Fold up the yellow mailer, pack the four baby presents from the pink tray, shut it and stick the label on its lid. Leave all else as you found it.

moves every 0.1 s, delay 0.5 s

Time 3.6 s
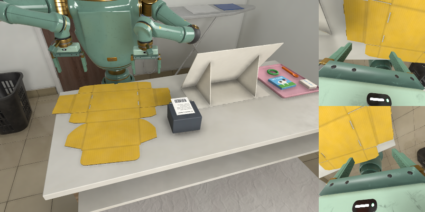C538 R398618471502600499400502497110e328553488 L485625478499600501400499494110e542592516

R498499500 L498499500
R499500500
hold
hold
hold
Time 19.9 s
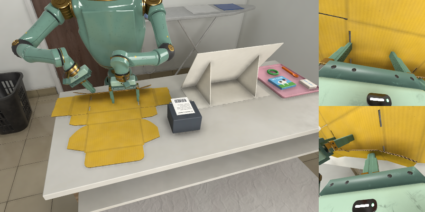C538 R418644465549587507414549487000e331602497 L458653458499600500401499486110e509612507

hold
hold
hold
hold
hold
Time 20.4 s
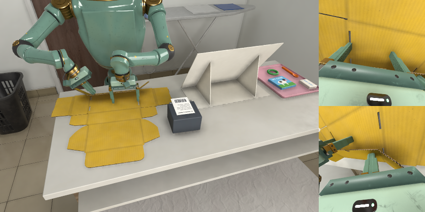C538 R419645464549587507414549487000e332602497 L458653458499600500401499486110e509612507

hold
hold
hold
hold
hold
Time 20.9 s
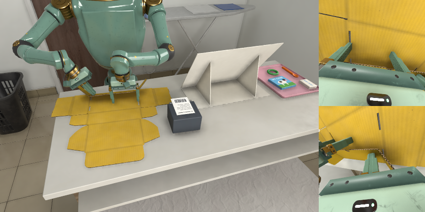C538 R419646464548587507414549487000e332602497 L458653458499600500401499486110e509612507

hold
hold
hold
hold
hold
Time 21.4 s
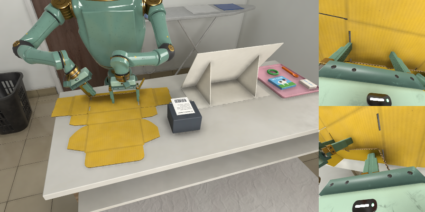C538 R419646464548587506414549487000e332603497 L458653458499600500401499486110e509612507

R500498502
R499491506
R498488510e495499503
R498487512
R498488515
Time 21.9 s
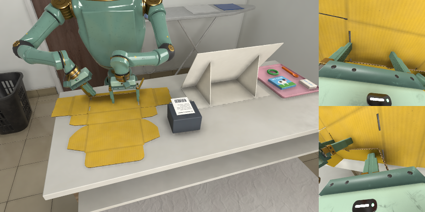C538 R419646464548587506414549487000e332603497 L458653458499600500401499486110e509612507

R498489517
R498492519
R497495519
R497499520
R497501521
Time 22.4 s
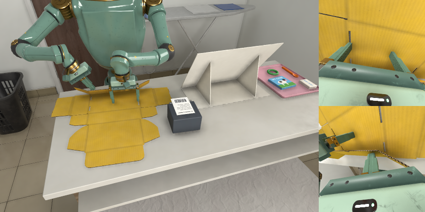C538 R418640469548588506413548487000e329601498 L458653458499600500401499486110e509612507

R497503522
R498505520
R499503511
hold
R500500500
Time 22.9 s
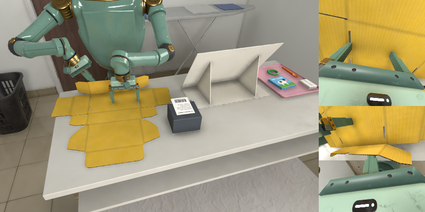C538 R416637480548588506413548487000e324601502 L458653458499600500401499486110e509612507

hold
R499498500500500500540
R495489502500500500540 L501504501
R490479505500500500540 L501503501
R486476506501500500515 L500502501
R484477504
